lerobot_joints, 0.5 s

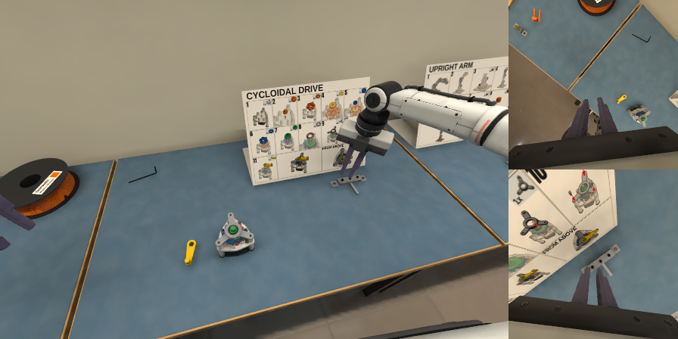R joints 78 47 -91 66 86 -78 -120, 552 -374 62, -1 0 -100, -65 -76 1, 15. L joints 106 72 -80 126 -71 107 -70, 331 303 301, 0 0 -100, 81 -59 0, 21. Torso joints 388. Base. Head -9 48. Camera 148 -12 575, 66 -10 -74, -15 -99 0
{"right_j1.pos": 77.9, "right_j2.pos": 46.9, "right_j3.pos": -90.7, "right_j4.pos": 66.1, "right_j5.pos": 86.3, "right_j6.pos": -78.4, "right_j7.pos": -119.6, "right_grip.pos": 12, "left_j1.pos": 105.6, "left_j2.pos": 72.5, "left_j3.pos": -80.3, "left_j4.pos": 125.6, "left_j5.pos": -71.2, "left_j6.pos": 106.8, "left_j7.pos": -70.0, "left_grip.pos": 16, "t1.pos": 388.2, "forward.pos": 0.0, "left.pos": 0.0, "turn_left.pos": 0.0, "pan.pos": -8.5, "tilt.pos": 48.1}

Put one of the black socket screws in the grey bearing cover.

{"right_j1.pos": 77.1, "right_j2.pos": 46.7, "right_j3.pos": -90.7, "right_j4.pos": 65.8, "right_j5.pos": 85.7, "right_j6.pos": -77.3, "right_j7.pos": -119.5, "right_grip.pos": 12, "left_j1.pos": 106.0, "left_j2.pos": 73.3, "left_j3.pos": -79.9, "left_j4.pos": 124.9, "left_j5.pos": -70.8, "left_j6.pos": 107.9, "left_j7.pos": -70.2, "left_grip.pos": 16, "t1.pos": 388.2, "forward.pos": 0.0, "left.pos": 0.0, "turn_left.pos": 0.0, "pan.pos": -8.7, "tilt.pos": 48.0}
